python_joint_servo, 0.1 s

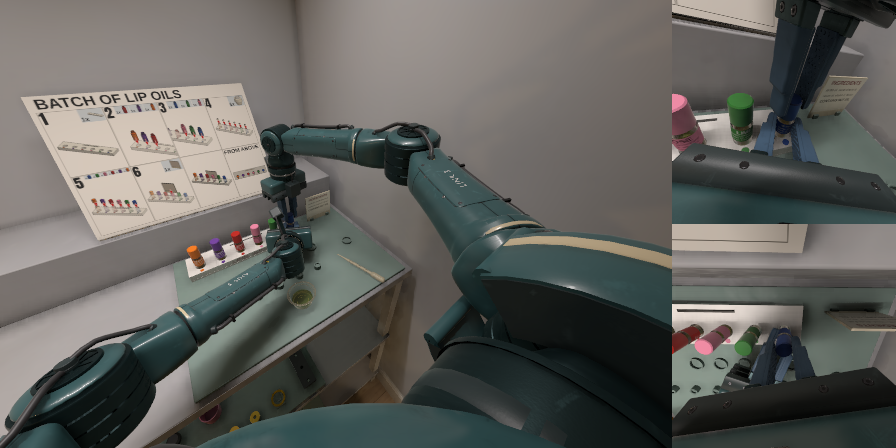R joints 96 33 -101 61 98 -85 16, 595 -264 85, 0 0 -100, 19 -98 0, 22. L joints 65 -20 -92 50 -7 -44 -94, 591 -262 46, 84 -44 -31, -46 -89 0, 21. Torso joints 336. Base. Head -37 38. Camera 98 -52 457, 63 -48 -61, -61 -79 0
right.servo_j([1.668, 0.581, -1.757, 1.063, 1.709, -1.491, 0.277])
right.gripper.move(0.022)
left.servo_j([1.135, -0.350, -1.611, 0.865, -0.115, -0.761, -1.642])
left.gripper.move(0.021)
torso.move(0.336)
base.move(0.000, 0.000, 0.000)
head.move(-0.654, 0.659)

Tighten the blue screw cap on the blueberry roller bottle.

right.servo_j([1.668, 0.567, -1.765, 1.042, 1.712, -1.496, 0.713])
right.gripper.move(0.013)
left.servo_j([1.136, -0.352, -1.613, 0.863, -0.112, -0.762, -1.647])
left.gripper.move(0.013)
head.move(-0.652, 0.659)
